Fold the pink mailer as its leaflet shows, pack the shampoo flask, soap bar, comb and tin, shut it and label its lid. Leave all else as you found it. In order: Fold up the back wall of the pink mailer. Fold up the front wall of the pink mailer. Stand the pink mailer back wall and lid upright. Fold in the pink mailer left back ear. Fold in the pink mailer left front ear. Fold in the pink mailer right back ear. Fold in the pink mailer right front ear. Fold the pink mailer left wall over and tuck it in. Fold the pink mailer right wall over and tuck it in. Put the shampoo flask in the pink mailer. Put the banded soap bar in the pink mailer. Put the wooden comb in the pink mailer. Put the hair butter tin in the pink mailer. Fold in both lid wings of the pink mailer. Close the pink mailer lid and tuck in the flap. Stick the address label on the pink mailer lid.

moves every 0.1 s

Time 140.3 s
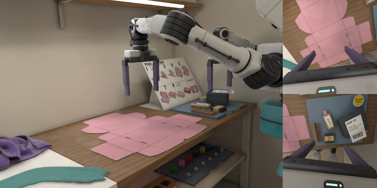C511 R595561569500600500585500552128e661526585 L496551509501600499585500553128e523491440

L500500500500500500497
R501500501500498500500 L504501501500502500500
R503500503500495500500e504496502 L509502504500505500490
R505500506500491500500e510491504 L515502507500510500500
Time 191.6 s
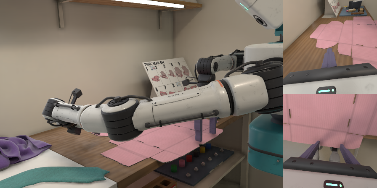C511 R554591479500600501570500571089e603526536 L450585488533556576592499461000e483541387

R511500490 B515500500
R511500490 B514500500
R510500491 B513500500
R509500492 B512500500
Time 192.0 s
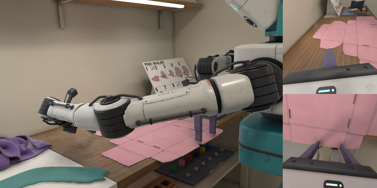C511 R554591479500600500570500571089e598526540 L445585493533556576592499461000e479541391

R508500493 B511500500
R506500494 B509500500
R505500495 B507500500
B504500500
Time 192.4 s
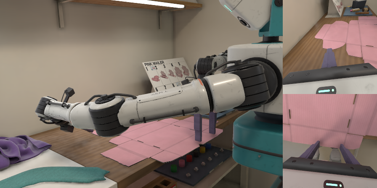C511 R554591479500600500570500571089e594526543 L442585496533556576592499461000e476541394

R502500499 B502500500
R501500499
hold
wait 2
R500501500 L500501500
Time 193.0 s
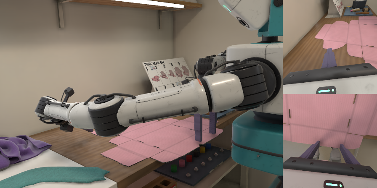C511 R554591479500600500570500571089e594526543 L442585496533556576592499461000e475541394

R500503500 L500502500
R500504500 L500503500
R500504500 L500504500
R500504500 L500504500
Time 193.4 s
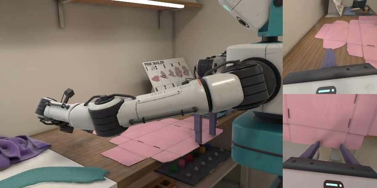C511 R554592479500600500570500571089e594527543 L442586496533556576592499461000e475542394

R500504500 L500504500
R500504500 L501504500
R500503500 L501504500
R500502500 L500504500
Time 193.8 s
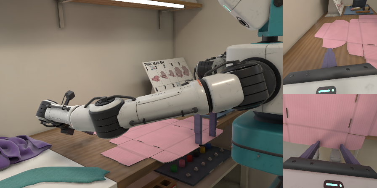C511 R554594479500600500570500571089e594528543 L442588496533556576592499461000e476543394

R500503500 L500504500
R500503500 L501504500
R500503499 L501504500
R500504499 L500505500
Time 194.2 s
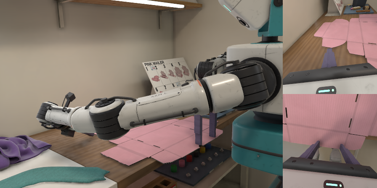C511 R554594479500600500570500571089e594528543 L443589496532556576592499461000e476544394

R500504500 L500505500
R500504500 L500503500
R500504500 L500502500
hold
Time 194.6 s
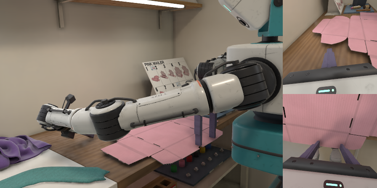C511 R554595479500600500570500571089e594529543 L443591496532556576592499461000e476545395

hold
hold
hold
hold
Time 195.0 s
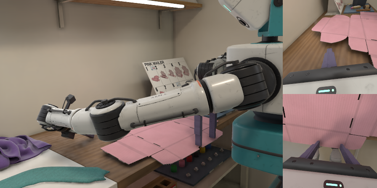C511 R554595479500600500570500571089e594529543 L443591496532556576592499461000e476545395

R500503499
R500504499
hold
R500504500
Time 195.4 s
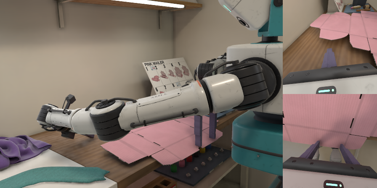C511 R554595479499600500570500571089e594529543 L443591496532556576592499461000e476545395

hold
hold
hold
hold
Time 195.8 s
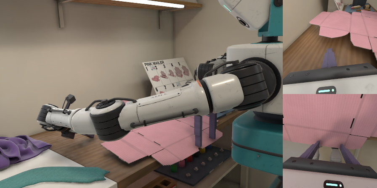C511 R554596479499600500570500571089e594529543 L443591496532556576592499461000e476545395

L501500503
L502500507
L503500511
L504500514
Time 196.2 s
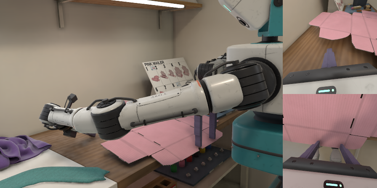C511 R554596479499600500570500571089e594529543 L444591499533556576592499461000e476545397

L504500515
L504500515
L504500515
L505500516
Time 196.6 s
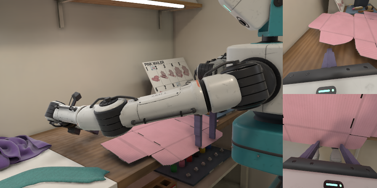C511 R554596479499600500570500571089e594529543 L446591505533556576592499461000e477545402

L505501515
L504501514
L503500512
L502500508
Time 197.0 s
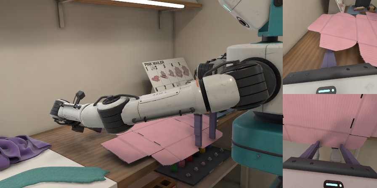C511 R554596479499600500570500571089e594529543 L448591511533556576592499461000e478545407

L501500504
hold
hold
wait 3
R501502500
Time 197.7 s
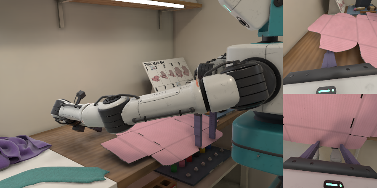C511 R554596479499600500570500571089e594529543 L448591512532556576592499461000e479545408

R501501500
R500499500
R500498500
R500497500
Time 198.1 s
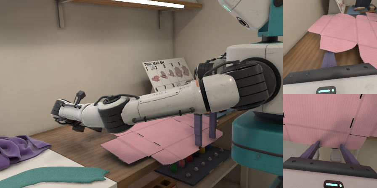C511 R554595479500600500570500571089e594529543 L448591512532556576592499461000e479545408

R500497500
R500496500
R500496500
R500496500
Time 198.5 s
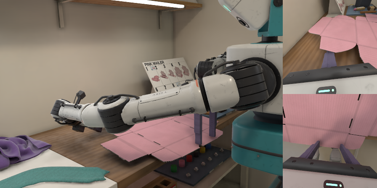C511 R554593479500600500570500571089e593528543 L448591512533556576592499461000e479545408

R500495501
R499493502
R497490503
R494489506501500501500
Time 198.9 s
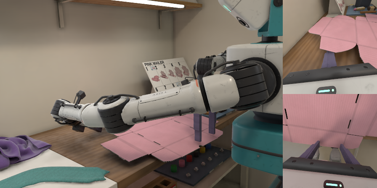C511 R554591480500600500570500571089e594526543 L448591512533556576592499461000e479545408

R490489510503500504500
R485491515507500507500
R480492519510500509500
R478492521511500510500
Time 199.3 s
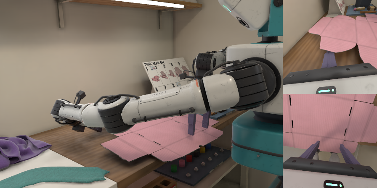C511 R547586486491599510570499571089e594522543 L448591512533556576592499461000e479545408

R477492523511500511500
R478494522510500511500
R479496521510500511500
R480498519509500509500e500494500
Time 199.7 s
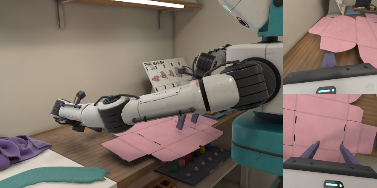C511 R538583496475593525570500571089e594519543 L448591512533556576592499461000e479545408

R481500518506500506500
R482503517505500505500
R484505515505500505500
R487503512504500505500
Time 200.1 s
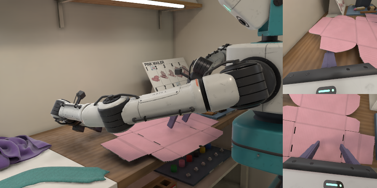C511 R530584503467588533571499571089e594519543 L448591512532556576592499461000e479545408

R492502508503500503500 L500500500
R496501504
hold
R500500500
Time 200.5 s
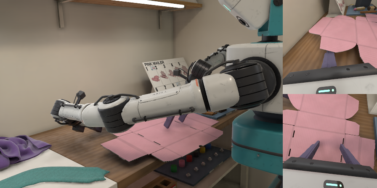C511 R527585506465587536571499571089e594519543 L448591512532556576592499461000e479545408

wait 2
R500501500
R500502500
R500504500
R500504500
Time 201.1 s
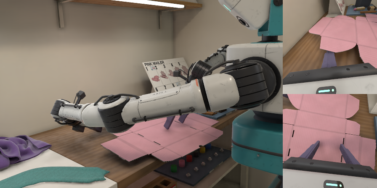C511 R527586506465587536571499571089e594520543 L448591512533556576592499461000e479545408

R500504500
R500505500
R500505500
R500505500
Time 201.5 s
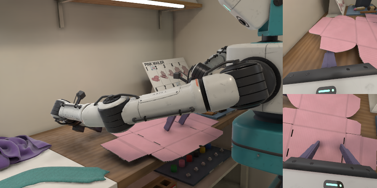C511 R527588506465587536571499571089e594521543 L448591512533556576592499461000e479545408

R500505500
R500505500
R500505500
R501506500
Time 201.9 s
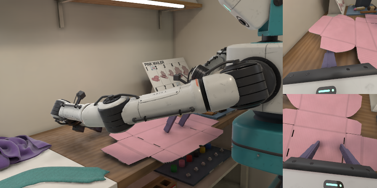C511 R527590506465587536571500571089e594522543 L448591512532556576592499461000e479545408

R501506500
R501506500
R501506499
R501505499
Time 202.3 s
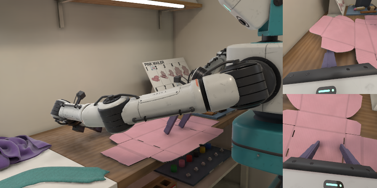C511 R527592506465586536571500571089e594524543 L448591512532556576592499461000e479545408

hold
hold
R501503499
R501506499
R501508499
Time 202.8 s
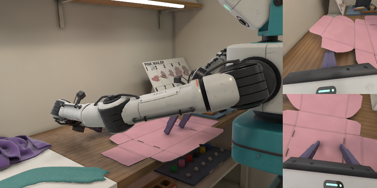C511 R527592506464586536571500571089e593524543 L448591512532556576592500461000e479545408

R501510499
R501512499
R501513499499499499500
hold
